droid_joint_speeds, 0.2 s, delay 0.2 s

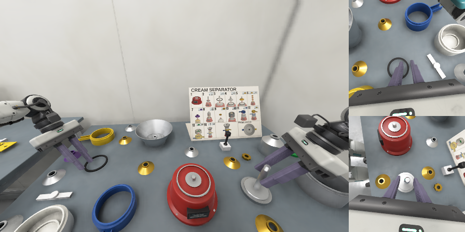R joints 103 86 -92 117 -67 79 -39, 390 -302 866, 15 43 -89, 94 -34 0, 46. L joints 111 52 -123 66 -45 87 -104, 501 334 828, -16 -43 -89, -94 35 0, 26. Torso joints 210. Base. Camera 161 -5 1208, 89 -5 -46, -5 -100 0

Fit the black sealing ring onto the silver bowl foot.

[-0.01, 0.00, -0.01, 0.01, -0.01, -0.01, 0.00, 0.94, 0.00, 0.00, 0.00, 0.00, 0.00, 0.00, 0.00, 0.80, 0.000, 0.000, 0.000, 0.00]
